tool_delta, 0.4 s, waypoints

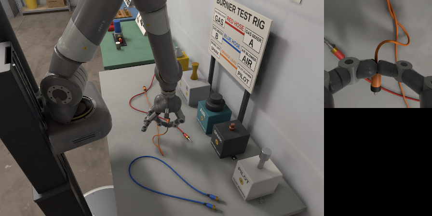R 11 708 731, -2 100 0, -99 -2 12, 0, tips 0 -13 158, 30 100 174, 0 8 160, -30 100 174. Base. Camera 804, -1 64 77, 100 2 0

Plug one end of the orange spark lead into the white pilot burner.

R586456499501501534500t500509495i500496502m500485491r500495502 B500500500
